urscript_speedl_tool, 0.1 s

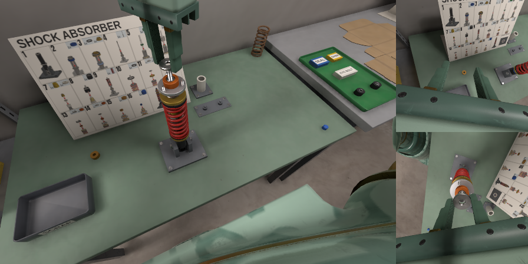R -56 188 277, 1 100 0, -81 1 59, 32. L -422 176 175, 8 71 70, 99 -1 -11, 48. Camera 544, 0 84 55, 100 0 0

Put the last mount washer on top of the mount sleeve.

speedl(in_tool([-0.003, 0.001, 0.067, 0.00, 0.00, 0.00]), a=5) # right
rq_move(253) # right
speedl(in_tool([-0.001, -0.001, -0.001, 0.00, 0.00, 0.00]), a=5) # left
rq_move(144) # left
